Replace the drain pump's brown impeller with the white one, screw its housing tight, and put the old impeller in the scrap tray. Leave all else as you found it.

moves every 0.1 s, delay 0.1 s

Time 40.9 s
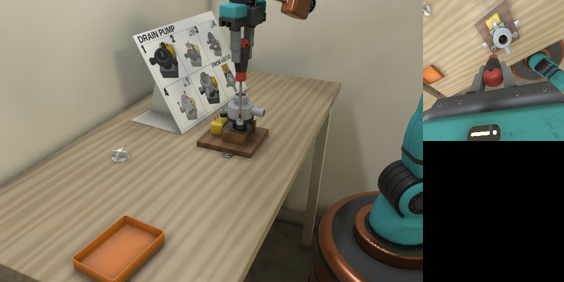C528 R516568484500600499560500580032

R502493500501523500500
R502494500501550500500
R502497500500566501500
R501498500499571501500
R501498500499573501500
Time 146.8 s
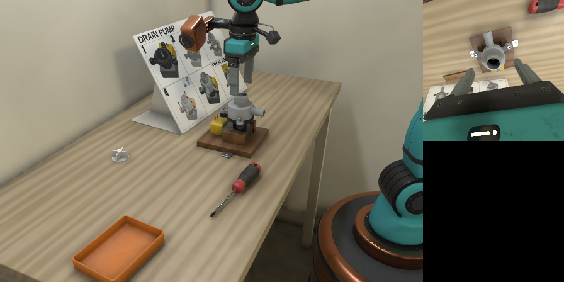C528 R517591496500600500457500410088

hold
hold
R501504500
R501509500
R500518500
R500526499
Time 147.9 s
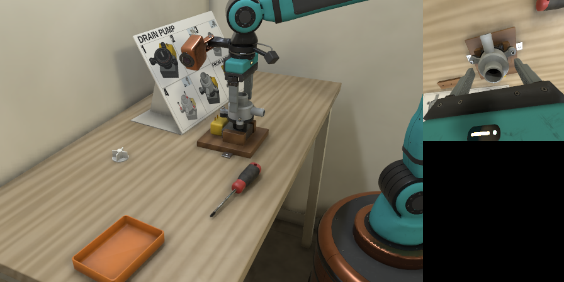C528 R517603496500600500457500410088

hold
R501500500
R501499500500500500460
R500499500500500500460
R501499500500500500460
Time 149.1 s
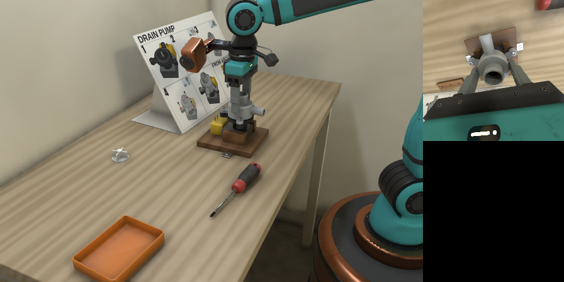C528 R517603496500600500457500410065

hold
hold
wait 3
R501495500
R500490500
R500481500
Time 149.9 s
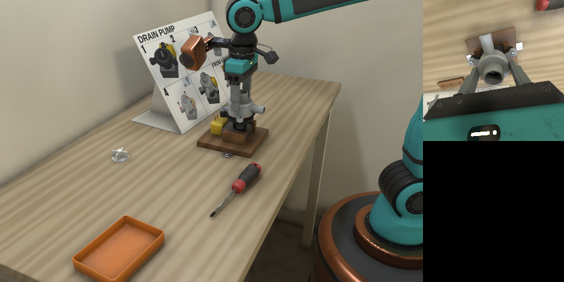C528 R517602496500600500457500410065

R500474499
R498468495
R494465489
R486468479
R478474468
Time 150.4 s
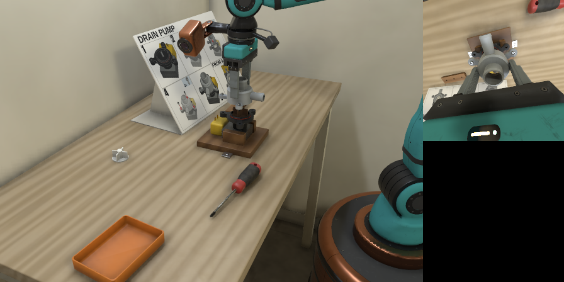C528 R515590493500600500457500410065

R471485458
R467496452
R466508449
R466517449
R467527451
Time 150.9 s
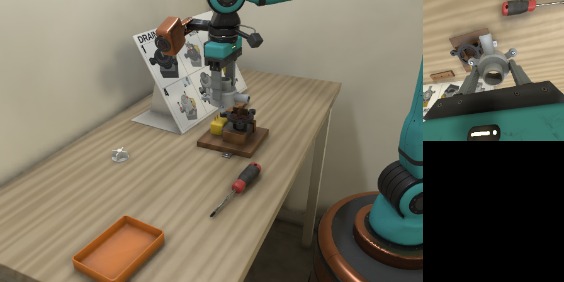C528 R503589475501600501457501410065

R469535455
R472542460
R476546465
R481549472
R486549479
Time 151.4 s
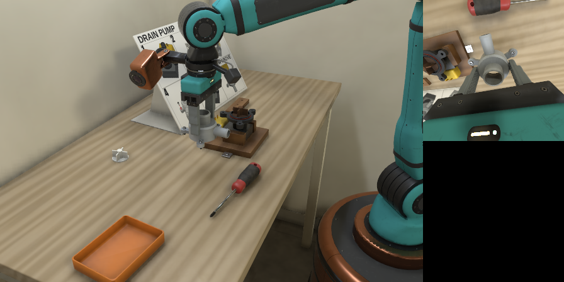C528 R492606459501600501457501410065

R492546486
R496541492
R499531497
R500523500
R501514500
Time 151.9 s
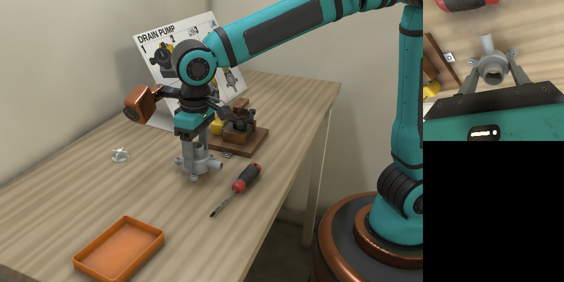C528 R489621455501600500457500410065

R501509501500500501523
R501504501
R501501501
hold
hold
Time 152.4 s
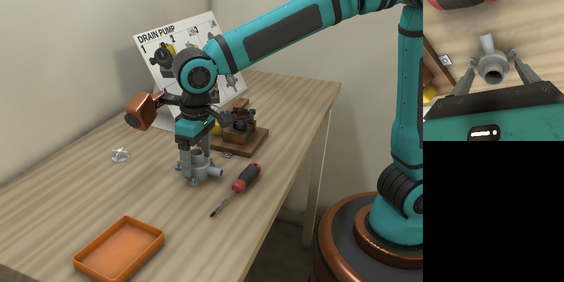C528 R489624455500600500457500410088

hold
hold
hold
hold
hold
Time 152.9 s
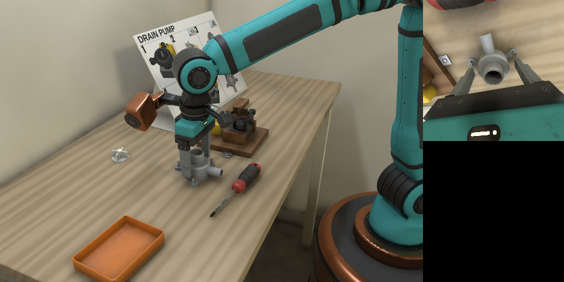C528 R489624455500600500457500410088

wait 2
R501494501
R501489501500499500494
R501478501
R502468503500498500486
R506459508500495500500
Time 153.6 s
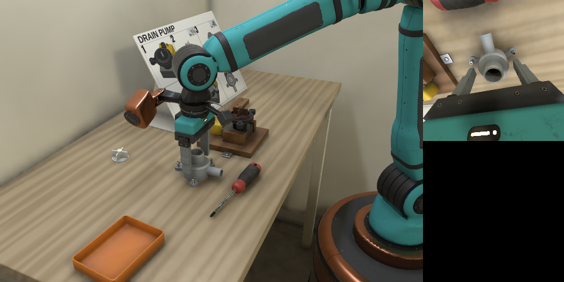C528 R489620455500600500458500409073

R512454516500490500486
R521454528500483500500
R528457539500477500490
R534463548500472500500
R538468554500470500500
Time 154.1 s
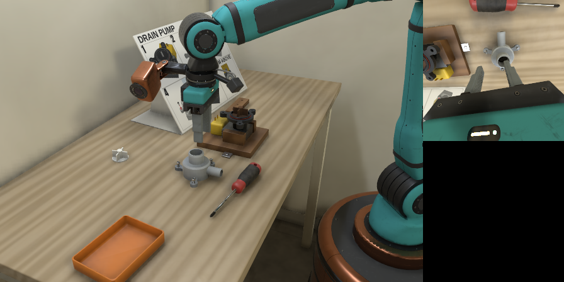C528 R495604464500600500476500403044

R541475557500468499500
R542481559500468499500
R541487556500470499500
R537493551500474500500
R529497540500480500500
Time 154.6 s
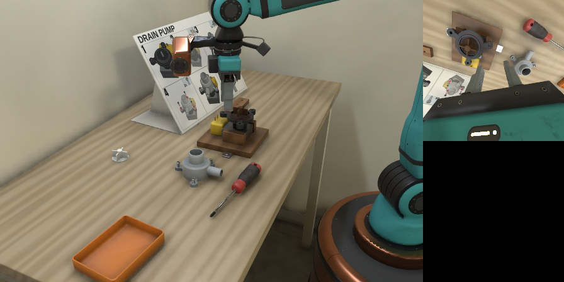C528 R511595486500600500518500402044

R520499529501485500500
R512500517
hold
hold
hold
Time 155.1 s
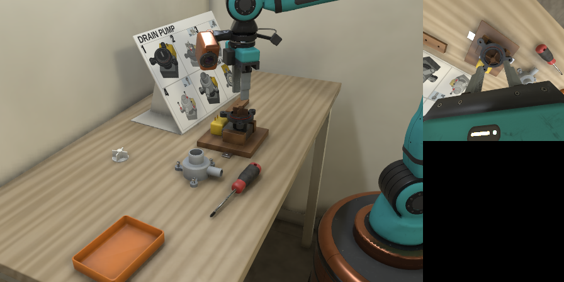C528 R517595496500600500534500406044

hold
R501503500
R501508500
R501516500
R501523501
R501526501
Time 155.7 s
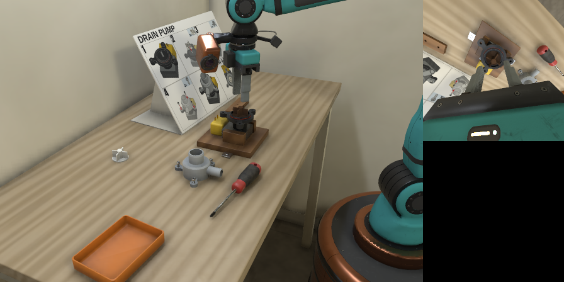C528 R517598496500600500534500406044

R501525501
R501519500
R502512500
R501506500
hold
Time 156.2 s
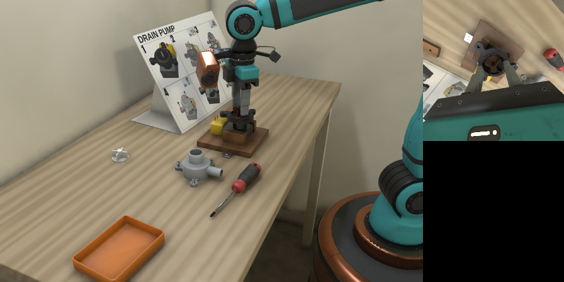C528 R517607496500600500534500406044

R501500500
R501499500500500500460
R502499500500500500460
R501499500500500500468
R501499500
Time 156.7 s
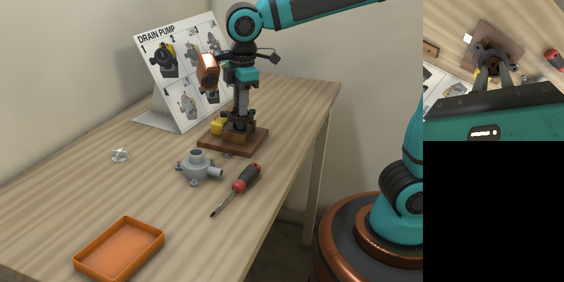C528 R517607496500600500534500406023

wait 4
R501497500
R501495500
R501489500
R501482499
R500474496
R496471491
R490470480
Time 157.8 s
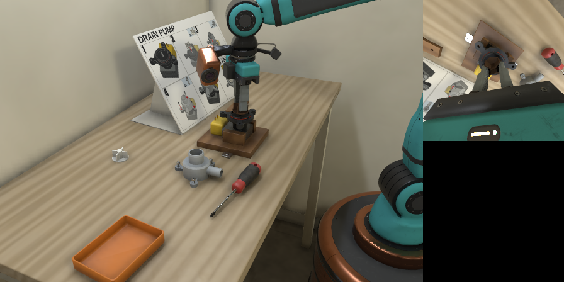C528 R517602495500600500534500406023

R482474467
R474482452
R468489440
R464497432
R463501429499500500500
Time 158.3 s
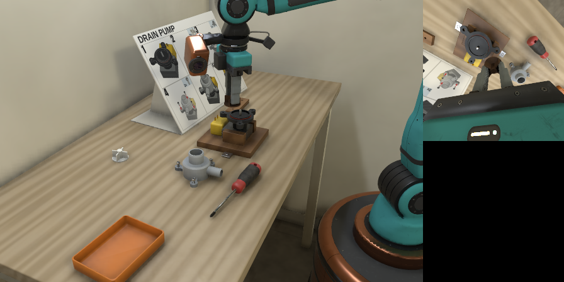C528 R508594480500600501534501406023

R461504428
R460506428
R460507428
R460509428
R461509428
